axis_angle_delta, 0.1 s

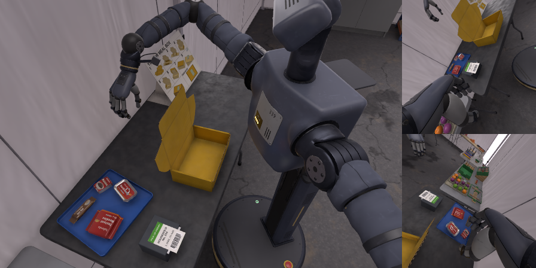R 501 -261 1151, -5 2 -100, 72 70 -2, 45, tips 15 17 124, 21 77 125, 4 77 125, -12 77 121, -28 79 109. L 407 354 1002, 10 4 -99, -26 97 2, 45, tips 15 -16 124, 21 -77 125, 4 -77 125, -12 -78 121, -28 -79 109. Base. Camera 445 470 1759, -17 -66 -73, -96 28 -3

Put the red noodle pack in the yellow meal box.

right position: -0.1 -0.1 0.0; rotation: 0.27 -0.96 -0.04 0.1; gripper: 4.5; thumb: 0.0 0.0 0.0; middle: 0.0 -0.1 0.0; ring: 0.0 0.0 0.0
left position: 0.0 0.0 0.0; gripper: 4.5; thumb: 0.0 0.0 0.0; index: 0.0 0.0 0.0; middle: 0.0 -0.1 0.0; ring: 0.0 0.0 0.0; little: 0.0 0.1 0.0
base: 0.3 0.0 -5.9
